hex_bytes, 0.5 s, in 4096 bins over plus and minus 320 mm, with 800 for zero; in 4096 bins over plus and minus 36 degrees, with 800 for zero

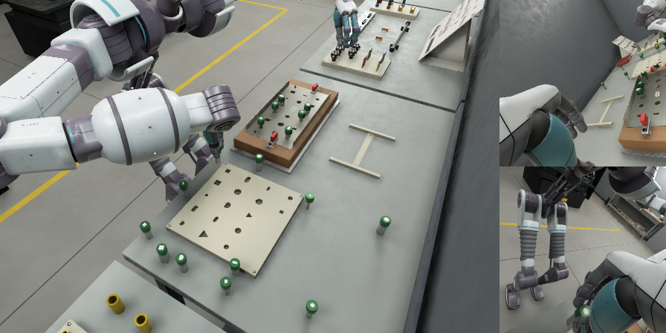R -101 640 708, 0 100 0, -8 0 100, 14, tips 21 40 153, 34 73 154, 9 76 154. L 356 540 1198, 7 91 -40, -15 41 90, 50, tips 21 -23 154, 30 -93 154, 6 -93 154. Base. Camera 1567, 0 71 70, 100 0 0

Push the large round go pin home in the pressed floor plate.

6129546517F77FF800FFF80480E7FA7FB7F77FB80080080080080080080080080095B800800800800800800800800800800800800
